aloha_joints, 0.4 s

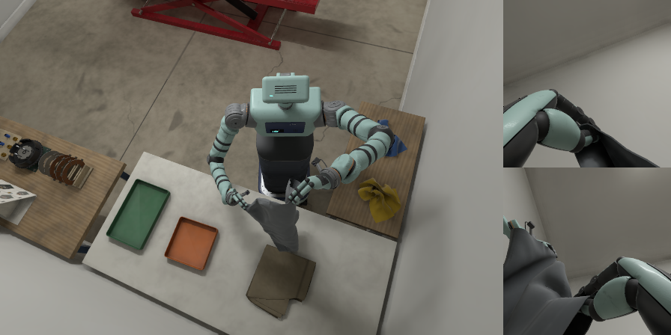R joints 26 32 -12 108 -146 -38 -147, 505 -163 418, 67 64 36, -29 -23 93, 0, tips 13 34 105, 18 41 105, 3 38 105. L joints 127 57 -74 70 -40 8 156, 564 20 788, 60 -76 -26, -16 21 -97, 0, tips 13 -37 104, 18 -42 105, 3 -36 104. Torso joints 270. Base. Camera 770 -8 1580, -35 -11 -93, -5 99 -10
[2.209, 1.000, -1.298, 1.228, -0.705, 0.142, 2.729, 0.00, 0.013, -0.037, 0.104, 0.018, -0.042, 0.105, 0.003, -0.036, 0.104, 0.462, 0.552, -0.209, 1.890, -2.543, -0.664, -2.573, 0.00, 0.013, 0.034, 0.105, 0.018, 0.041, 0.105, 0.003, 0.038, 0.105, 0.270, 0.000, 0.000, 0.000]

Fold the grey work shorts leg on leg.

[2.111, 1.121, -1.189, 1.310, -0.586, 0.234, 2.531, 0.00, 0.018, -0.068, 0.084, 0.015, -0.020, 0.092, 0.005, -0.027, 0.098, 0.484, 0.707, -0.172, 1.964, -2.516, -0.513, -2.512, 0.00, 0.017, 0.068, 0.084, 0.015, 0.019, 0.091, 0.005, 0.026, 0.097, 0.268, 0.000, 0.000, 0.000]
